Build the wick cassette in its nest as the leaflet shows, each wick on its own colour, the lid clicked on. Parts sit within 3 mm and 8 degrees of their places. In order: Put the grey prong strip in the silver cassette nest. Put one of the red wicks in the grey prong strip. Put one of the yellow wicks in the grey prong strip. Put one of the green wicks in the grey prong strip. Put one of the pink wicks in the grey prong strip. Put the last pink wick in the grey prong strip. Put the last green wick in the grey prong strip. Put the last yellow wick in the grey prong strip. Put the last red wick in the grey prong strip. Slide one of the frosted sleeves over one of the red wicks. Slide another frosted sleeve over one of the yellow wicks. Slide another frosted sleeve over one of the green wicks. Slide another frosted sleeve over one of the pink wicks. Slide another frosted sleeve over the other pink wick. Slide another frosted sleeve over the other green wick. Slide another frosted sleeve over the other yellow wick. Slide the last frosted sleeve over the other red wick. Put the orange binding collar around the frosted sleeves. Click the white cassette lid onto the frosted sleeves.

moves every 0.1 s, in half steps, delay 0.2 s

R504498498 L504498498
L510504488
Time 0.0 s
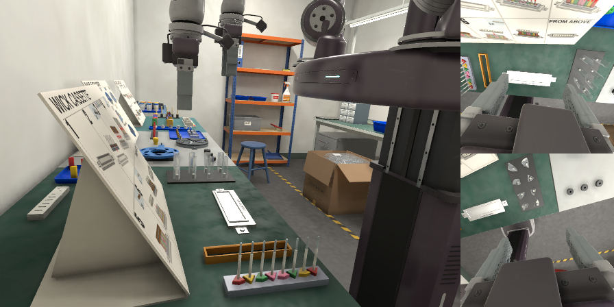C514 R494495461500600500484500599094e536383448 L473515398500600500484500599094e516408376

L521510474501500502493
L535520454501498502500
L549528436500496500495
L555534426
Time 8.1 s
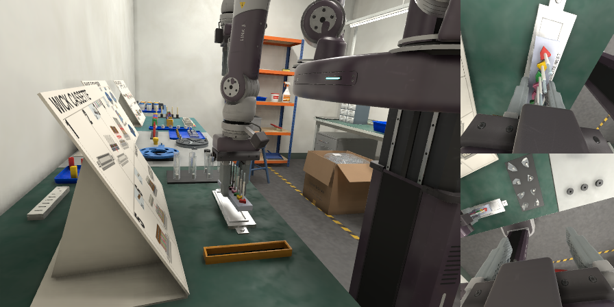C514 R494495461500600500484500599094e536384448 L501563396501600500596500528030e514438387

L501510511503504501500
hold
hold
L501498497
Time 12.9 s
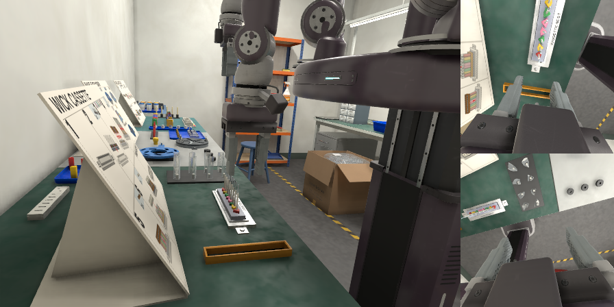C514 R494495461500600500484500599094e536384448 L508541372500600501597500524048e520415366

Re500498500 L530474410500500500504e527474427
L530472410e530474430
L531472412e534474432
L525480428e529482446
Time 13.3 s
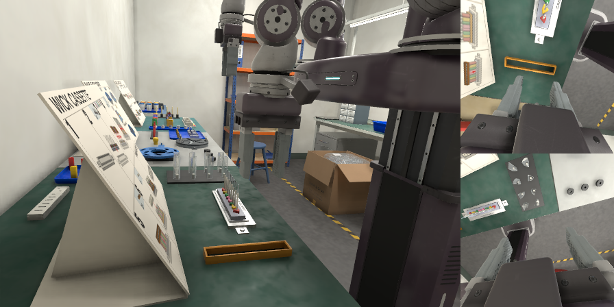C514 R494495461500600500484500599094e536384448 L514536354499600500597500524052e526409351

L516486446
L509492469
hold
L504502498499500498503
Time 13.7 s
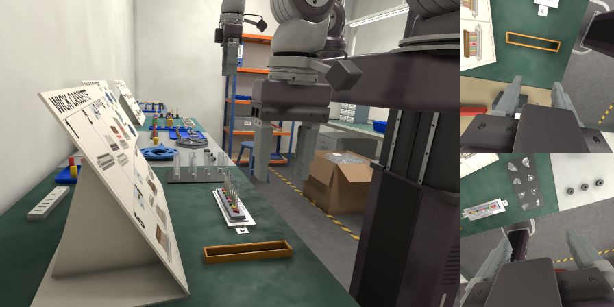C514 R494495461500600500484500599094e536384448 L517532341500600501597500524052e531406343

hold
L502500499498500501495
hold
hold
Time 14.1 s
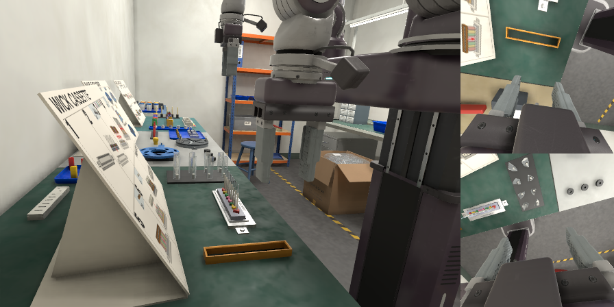C514 R494495461500600500484500599094e536384448 L518532340500600501597500524055e531406342

hold
B501498504
B502492514
B504483529
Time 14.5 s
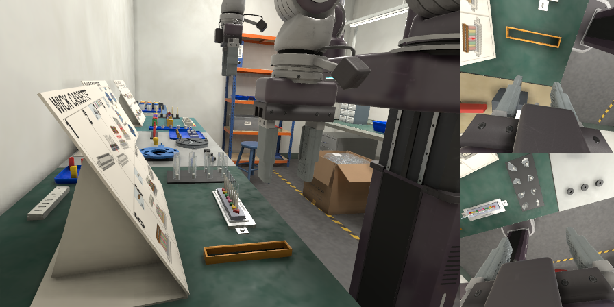C514 R494495461500600500484500599094e536384448 L518532340500600500597500524050e531406342

B507474544
B510467556
B511461565
B512458571
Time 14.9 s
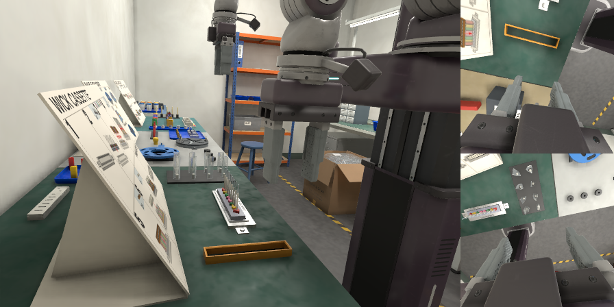C514 R485494459500600500474500597094e525384452 L521532342500600500594500534050e533406347

B513458573
B513459571
B512463565
B510468556
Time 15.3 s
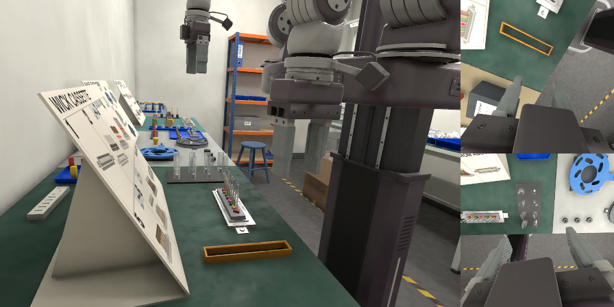C514 R465495456500600500455500589094e507384456 L525532348500600500585500553050e536406355

B507475543
B504483529
B502492513
hold
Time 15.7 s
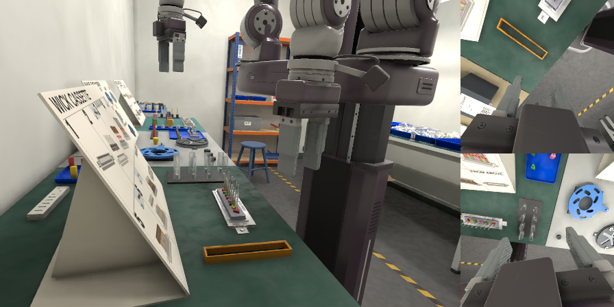C514 R451495450500600500442500581094e494384457 L526532353500600500576500565050e537406360

hold
hold
hold
hold
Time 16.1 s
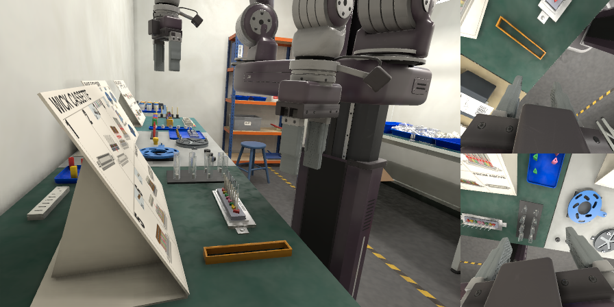C514 R451495449500600500441500580094e494384457 L527532352500600500575500566050e537406360

R494506501500492500500
R488512497500484500494
R479520497500476500500
R472528498500468500491
